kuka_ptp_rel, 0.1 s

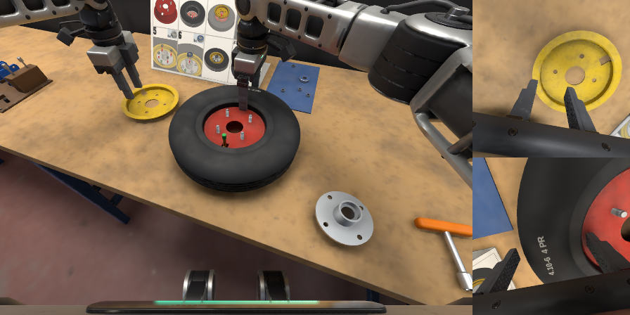R joints 87 4 -87 48 86 -90 155, 569 -36 79, 0 0 -100, -94 35 -1, 96. L joints 100 35 -109 61 -76 82 -74, 573 277 92, 0 0 -100, 99 -14 0, 40. Torso joints 345. Base. Head 0 54. Camera 113 0 408, 59 0 -81, 0 -100 0

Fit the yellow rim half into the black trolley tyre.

R: PTP_REL {A1 0.30, A2 0.00, A3 0.18, A4 0.21, A5 0.09, A6 -0.37, A7 0.20}
